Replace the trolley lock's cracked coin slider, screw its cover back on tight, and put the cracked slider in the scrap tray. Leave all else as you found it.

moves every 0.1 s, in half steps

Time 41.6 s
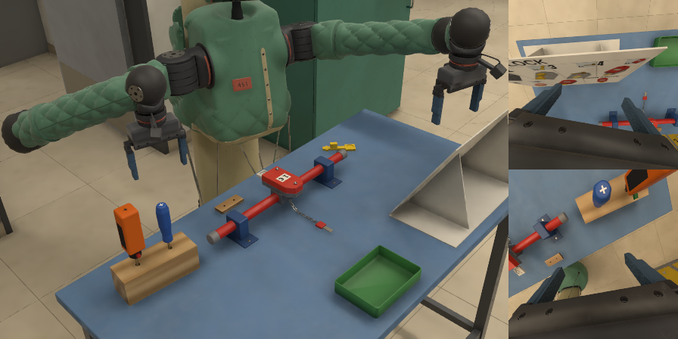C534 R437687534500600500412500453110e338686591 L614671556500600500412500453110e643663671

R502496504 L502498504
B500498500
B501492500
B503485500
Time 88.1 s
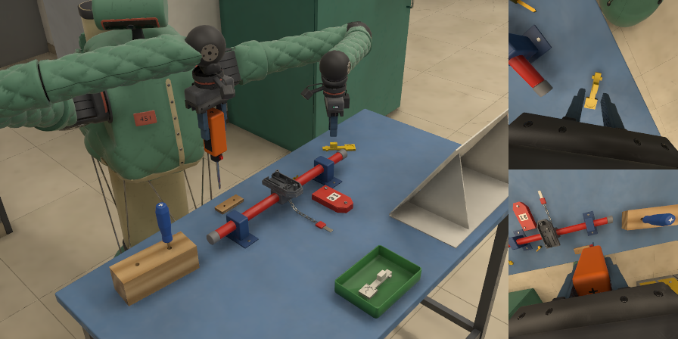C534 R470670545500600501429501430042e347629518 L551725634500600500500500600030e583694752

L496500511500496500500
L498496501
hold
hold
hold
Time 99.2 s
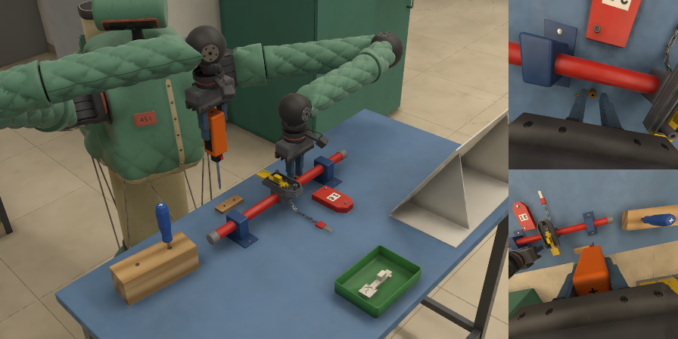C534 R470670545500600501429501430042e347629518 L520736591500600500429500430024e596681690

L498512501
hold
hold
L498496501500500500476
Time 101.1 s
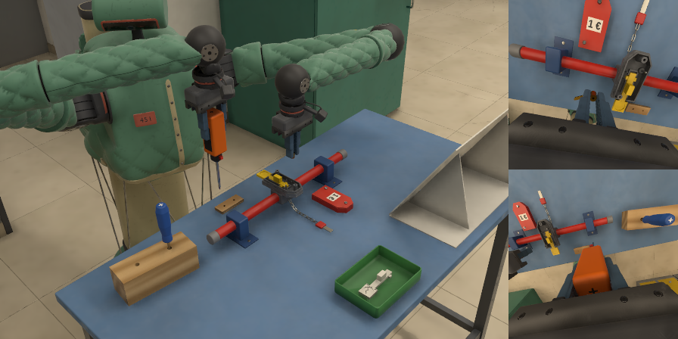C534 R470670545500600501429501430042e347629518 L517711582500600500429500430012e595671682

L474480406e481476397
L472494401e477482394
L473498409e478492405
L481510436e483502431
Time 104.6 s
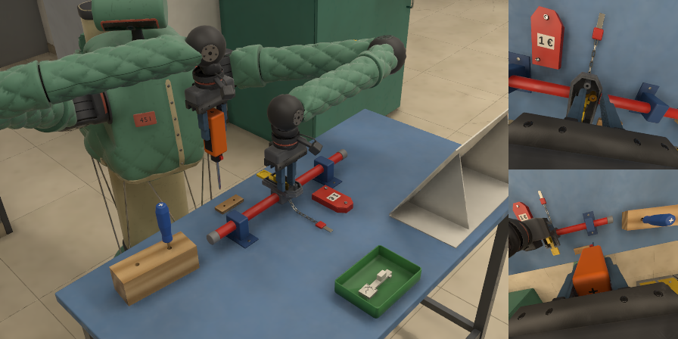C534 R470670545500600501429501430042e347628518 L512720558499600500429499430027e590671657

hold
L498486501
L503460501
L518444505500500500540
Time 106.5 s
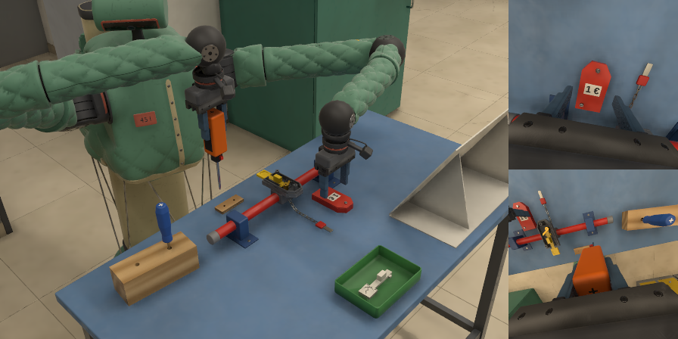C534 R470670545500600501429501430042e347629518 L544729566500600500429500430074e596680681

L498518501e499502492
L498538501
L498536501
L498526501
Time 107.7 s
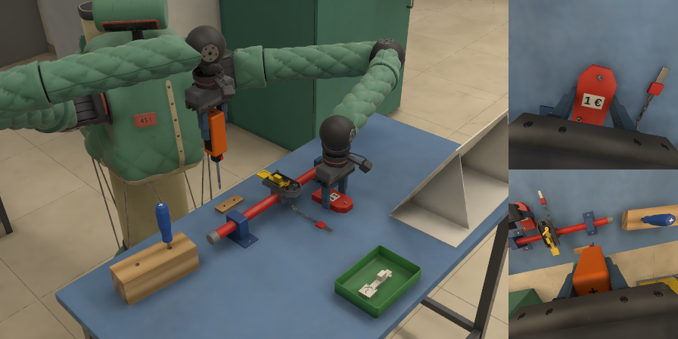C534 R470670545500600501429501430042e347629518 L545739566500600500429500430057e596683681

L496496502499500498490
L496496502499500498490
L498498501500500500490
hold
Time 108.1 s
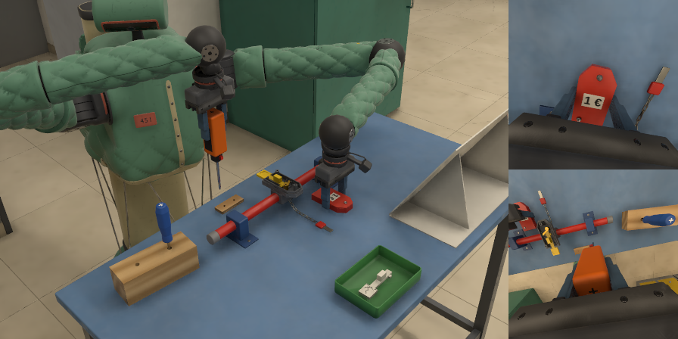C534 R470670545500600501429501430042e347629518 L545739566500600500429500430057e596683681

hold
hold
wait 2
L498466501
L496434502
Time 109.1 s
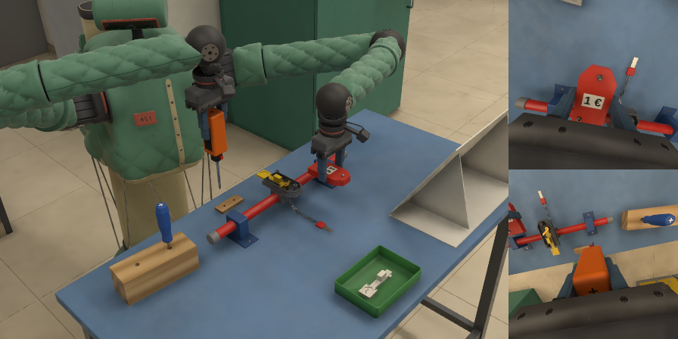C534 R470670545500600501429501430042e347628518 L540715566500600500429500430057e595674679

L418452497e487474447
L400478496
L398494497
L403498499
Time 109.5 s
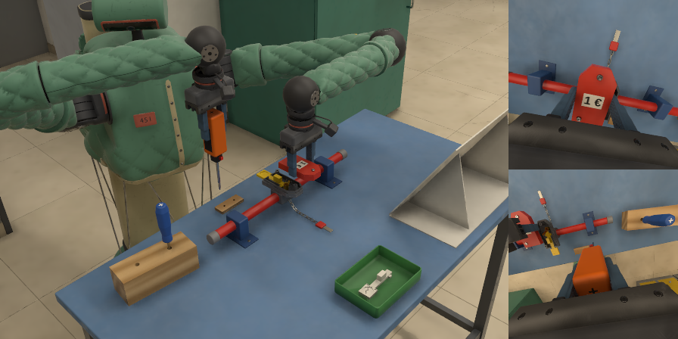C534 R470670545500600501429501430042e347629518 L520711564500600500429500430057e592669668

L428506499
L461512500
L478512501e496502482
L486506502
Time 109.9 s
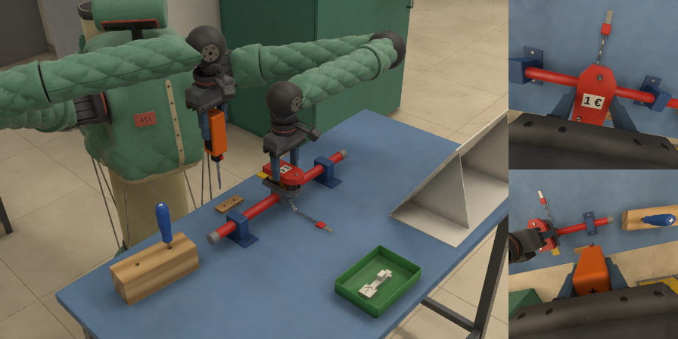C534 R470670545500600501429501430042e347628518 L511714564500600500429500430057e591668661

L492500501
hold
hold
hold
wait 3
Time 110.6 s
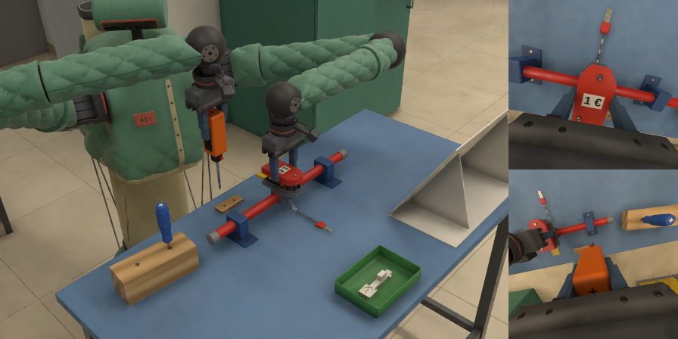C534 R470670545500600501429501430042e347628518 L511714564500600500429500430057e591668661

L496500502
L496504502
L499506503
L499508503
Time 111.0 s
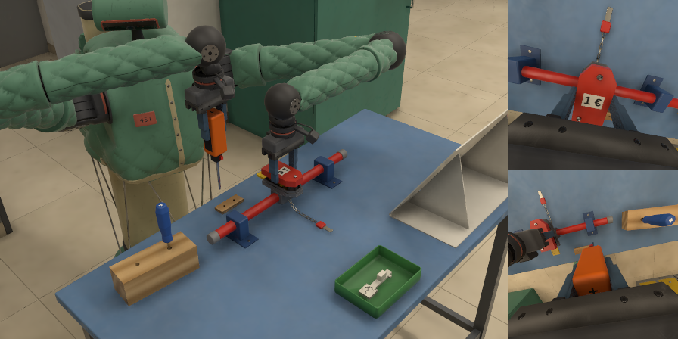C534 R470670545500600501429501430042e347628518 L511715564500600500429500430057e591669661

L498508501
L497508499
L496508502
L496508502
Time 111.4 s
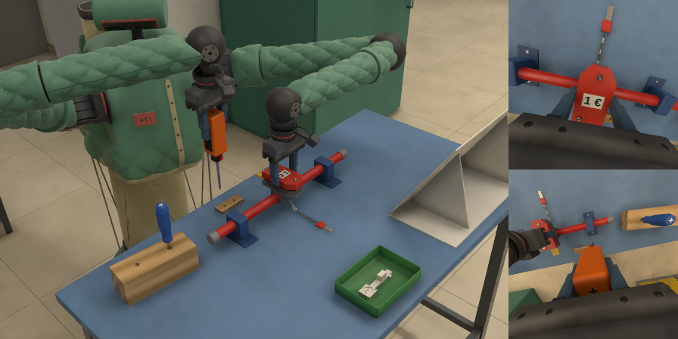C534 R470670545500600501429501430042e347628518 L511718564500600500429500430057e591670661

L496504502
L497500503
hold
L495496502
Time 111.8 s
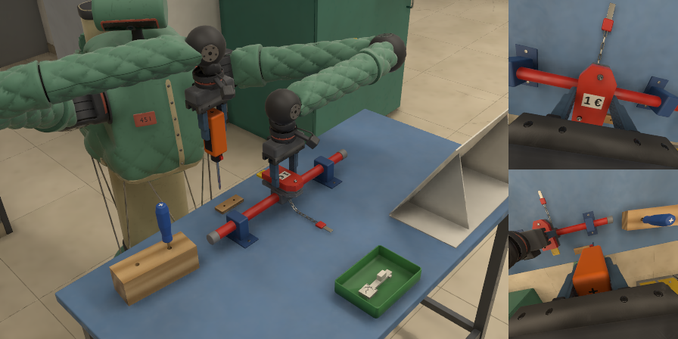C534 R470670545500600501429501430042e347628518 L511719564500600500429500430057e591671661

L493496499
L494498496
L498498496
L502496499
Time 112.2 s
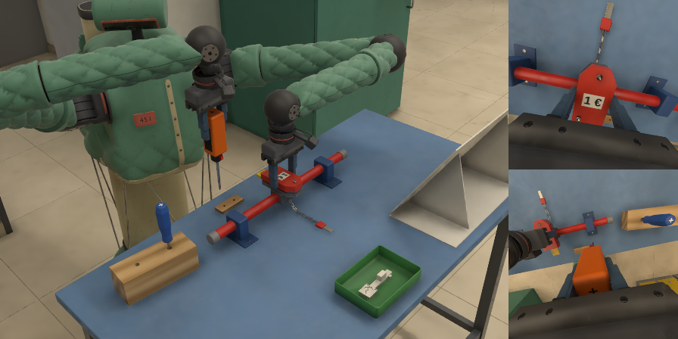C534 R470670545500600501429501430042e347628518 L511719564500600500428500430057e591671660

L503496501
L501496502
L499498503
L495498504
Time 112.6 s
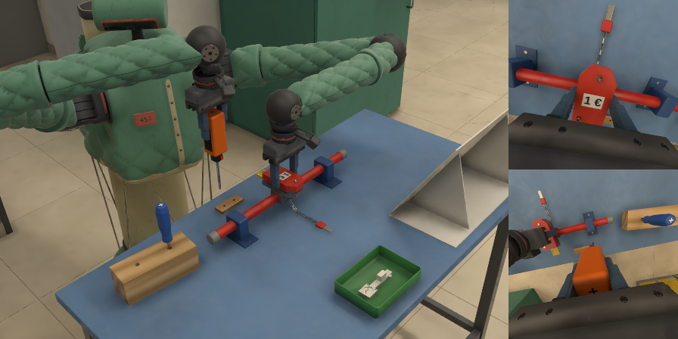C534 R470670545500600501429501430042e347628518 L511719564500600500429500430057e591671661

hold
hold
L497500499
L497504499
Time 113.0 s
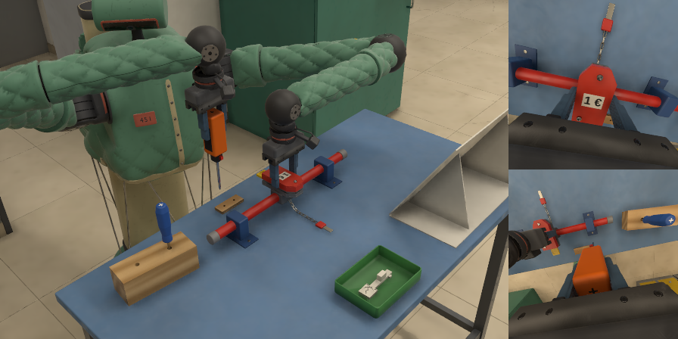C534 R470670545500600501429501430042e347628518 L511719564500600500428500430057e591671661

L496506502
L496502502
hold
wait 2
L498498501500500500514
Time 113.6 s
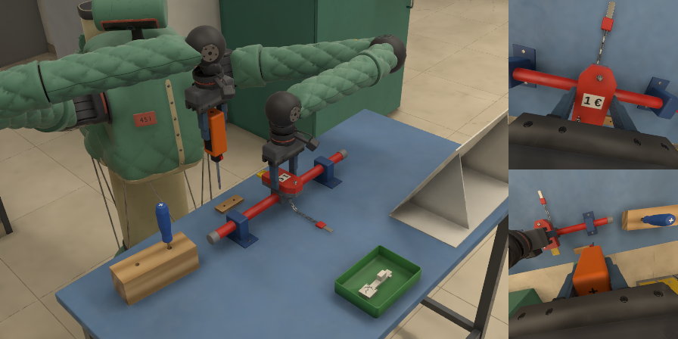C534 R470670545500600501429501430042e347628518 L511721564500600500429500430057e591672660

L498498501500500500511
hold
hold
L496492502
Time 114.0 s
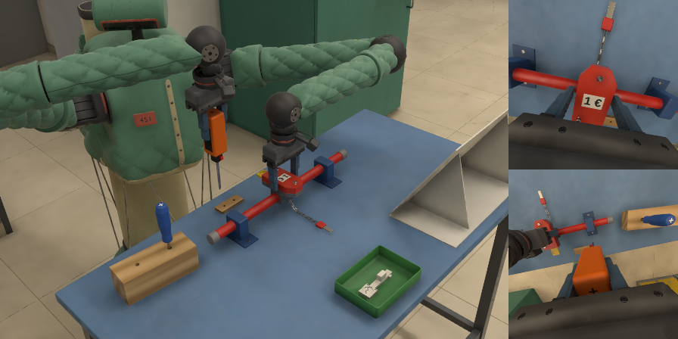C534 R470670545500600501429501430042e347628518 L511721564500600500429500430068e591672661

L496470502
L498446501e497480497
L500442504497500503500e499482507
R501496502 L501448506492500508460e505494522
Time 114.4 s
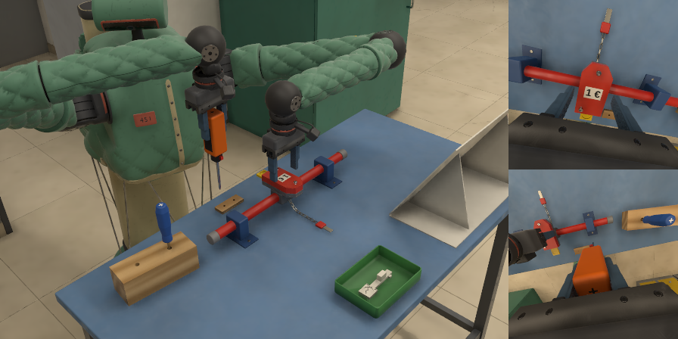C534 R470670545500600501429501430042e347628518 L511712564499600499429499430068e591668662

R521496508 L504456509480500520460e514518553
R545496513 L507460510468500532460e523538586
R567496519 L511458515463500540460e526552609
R581496521 L513454519458500545468e521558622
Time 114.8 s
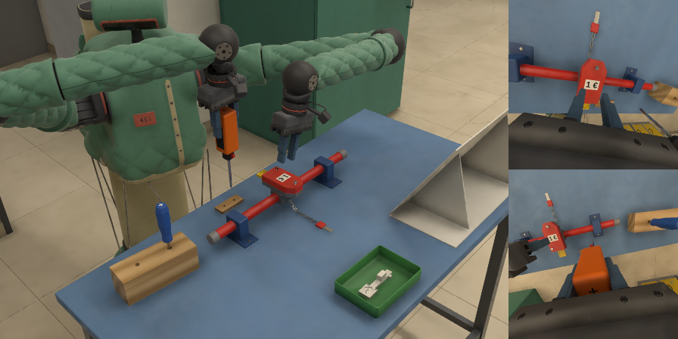C534 R479670547500600501429501430042e357627519 L513703567478595479432470433028e595674680

R587498523 L513450519455500546500e512556628
R587498523 L511448519456500548500e505554625
R583496520 L511446519457500547500e497548617
R583496520 L513448519457500545500e491540613
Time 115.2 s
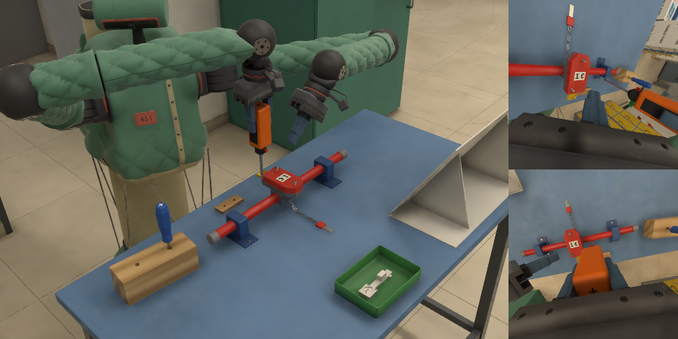C534 R499671552500600501429500430042e376625522 L516693571449571451450429450000e596684708

R580496522 L513450519459500542500e488538597
R572494519 L513452519464500538500
R549496513 L509460516471500533500
R530496509 L507468512476500526500
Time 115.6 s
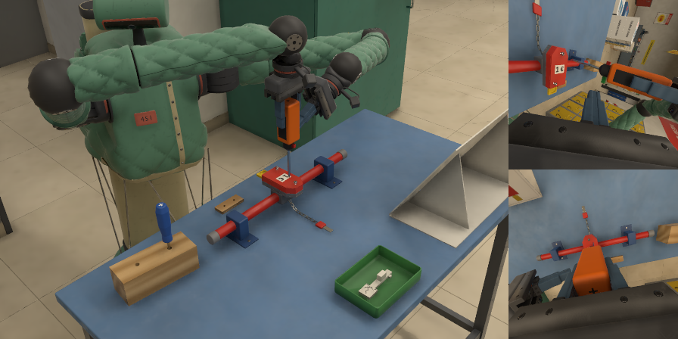C534 R515671556500600501429500430042e392625526 L520683575434538436473408473000e593690726

R515496504 L502482505487500515500
R506496504 L498492501495500504500
R501494502 L496496502498500501500
hold
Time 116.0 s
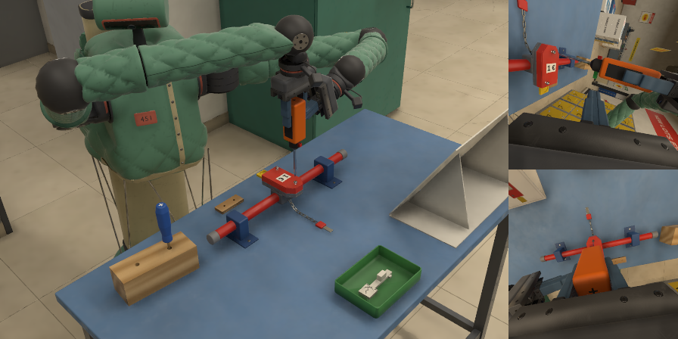C534 R518671557500600501429501430042e395625527 L520681575432530433479405479000e592691730

R499494503
hold
hold
R496496500
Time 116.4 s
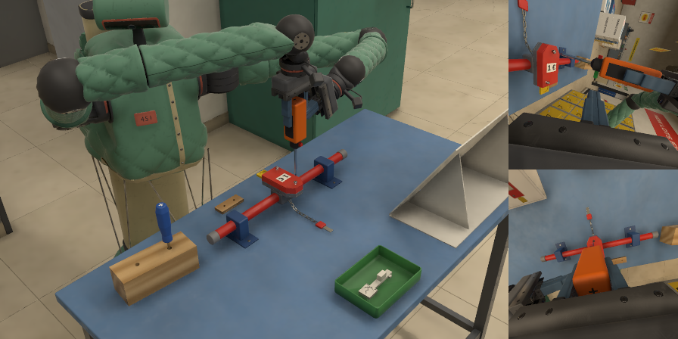C534 R518671557500600501429501430042e395625527 L520681576432530433479405479000e592691730

L496496500
hold
hold
hold
L478504485
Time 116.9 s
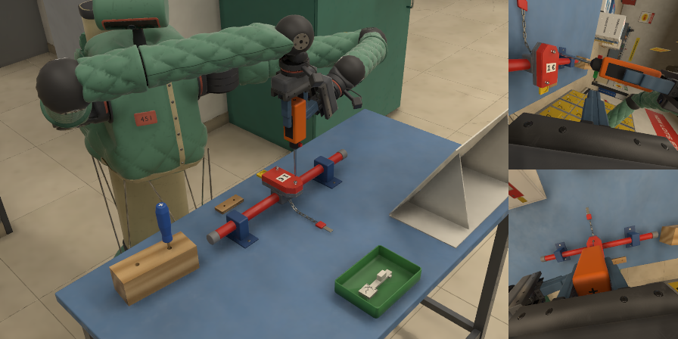C534 R518671557500600501429501430042e395625527 L520681575432530433479405479000e592691730

L458512468
L448516457
L453516457
L462512464500498500500
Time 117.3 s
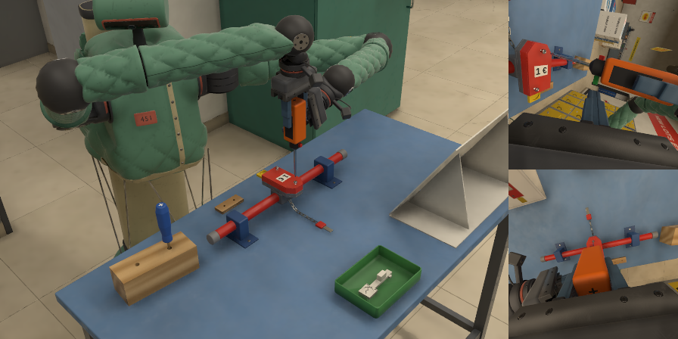C534 R518671557500600501429501430042e395625527 L511685567431530434479405479000e595692718

L479506477e504498463
L492500486e503498477
L500498491e501504482
L507498490e501506488
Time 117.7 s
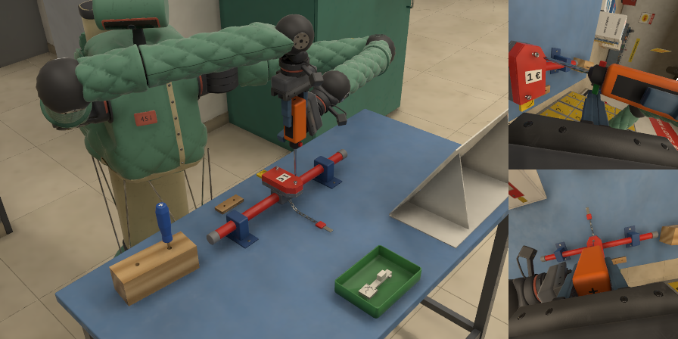C534 R518671557500600501429501430042e395625527 L509686563432530433479405479000e595691713

L507498490e501506487
L504496494e500502489
L499494503
L497492519
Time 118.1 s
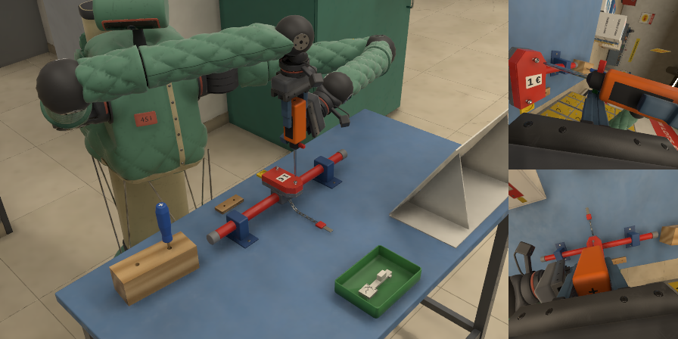C534 R518671557500600501429501430042e395626527 L511686561432530433479405479000e595691712

L500488535
L519482548
L541476554
L542476547
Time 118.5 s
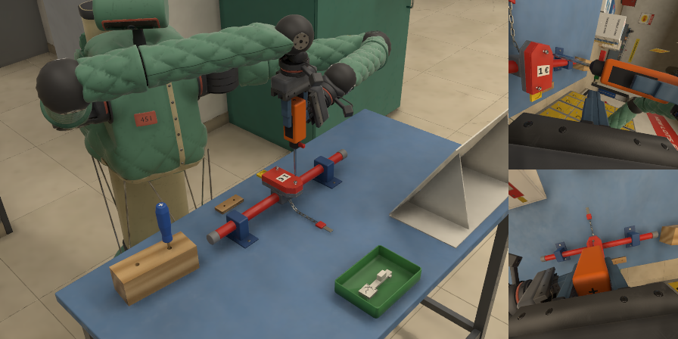C534 R518671557500600501429501430042e395625527 L515683571432530433479405479000e593691724

L531480535
L514488518
hold
hold
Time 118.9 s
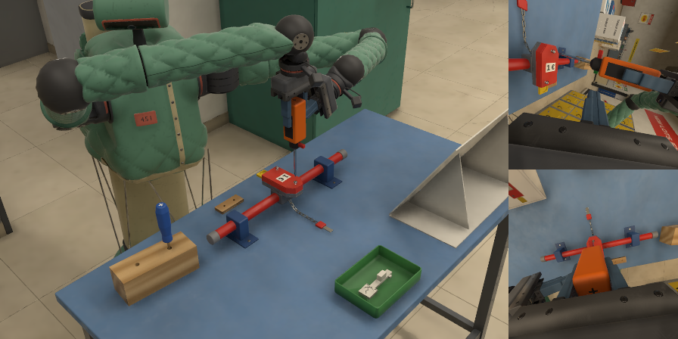C534 R518671557500600501429501430042e395626527 L520681576432530433479405479000e592691730

hold
hold
hold
R496506502
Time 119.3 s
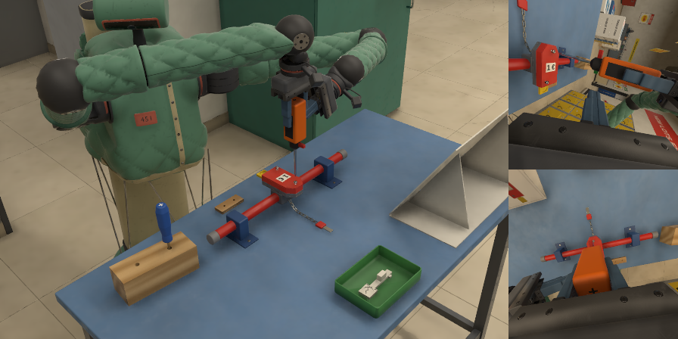C534 R518671557500600501429501430042e395626527 L520681576432530433479405479000e592691730

R496516502
R496514502e510510498
R496506502
R496502502
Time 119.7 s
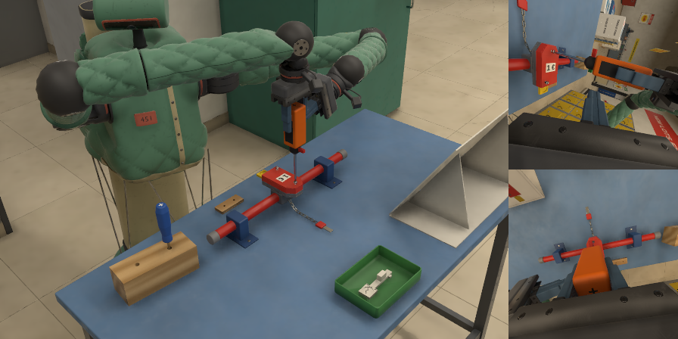C534 R518675557500600501429501430042e395626526 L520681575432530433479405479000e592691730

R496500502
R496500502
hold
hold
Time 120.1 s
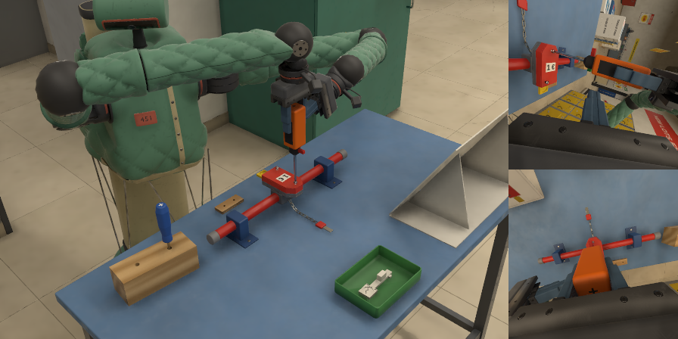C534 R518675557500600500429500430042e394627526 L520681576432530433479405479000e592691730

hold
R499504503
R497508503
hold
R498510501
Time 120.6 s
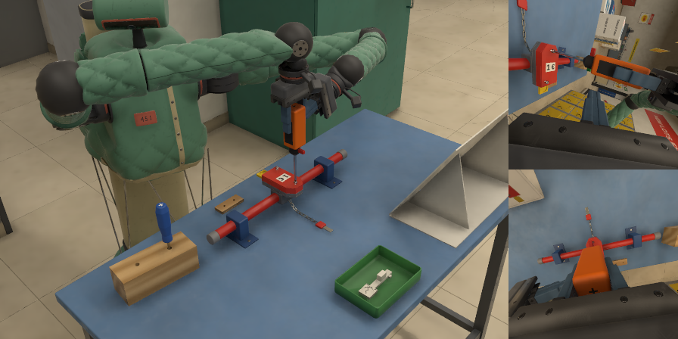C534 R518675557500600500429500430042e395627526 L520681576432530433479405479000e592691730

hold
hold
hold
hold
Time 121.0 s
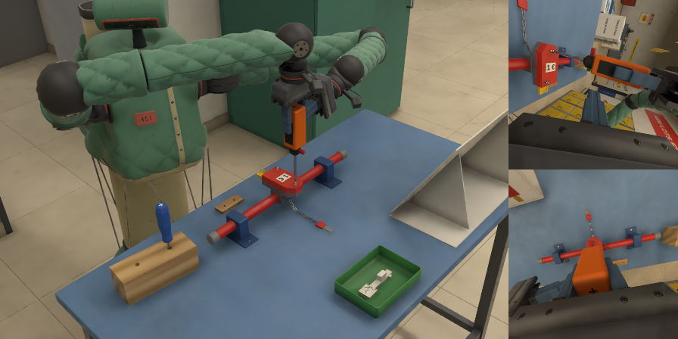C534 R518676557500600500429500430042e395627526 L520681576432530433479405479000e592691730

R496508502502502499500
hold
hold
hold
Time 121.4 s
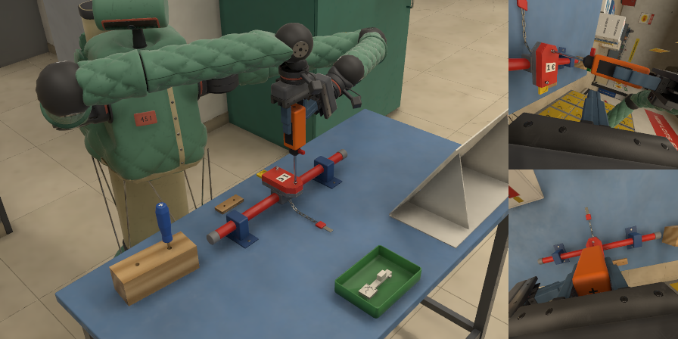C534 R518676557500600500429500430042e395627526 L520681576432530433479405479000e592691730

hold
hold
R497508503
hold
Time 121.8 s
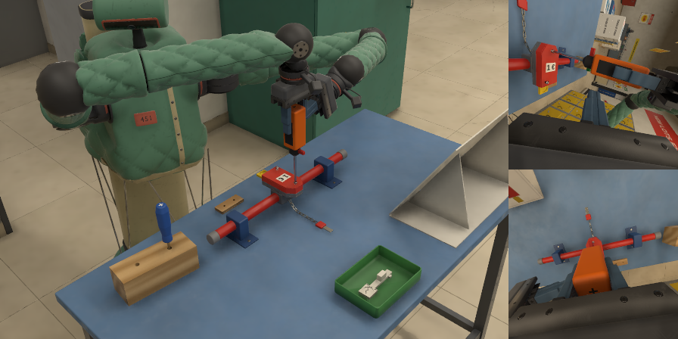C534 R518676557500600500428500430042e395627526 L520681576432530433479405479000e592691730

hold
hold
hold
hold
